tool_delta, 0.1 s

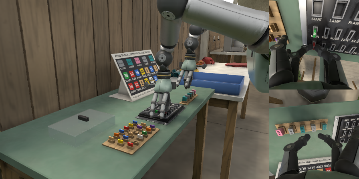R 296 282 1126, -6 99 -10, -52 -12 -84, 21, tips 0 -20 145, 23 102 129, 0 18 146, -23 102 129. L 130 331 858, 2 99 -16, 53 12 84, 0, tips 0 8 143, 23 -78 145, 0 -8 145, -23 -79 145. Base. Camera 373, 0 26 97, 100 1 0

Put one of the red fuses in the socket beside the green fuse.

R500501503500500500499t500500500i500500500m500500500r500500500 L500500499500500500500t500501500i500500500m500500500r500500500 B500500500
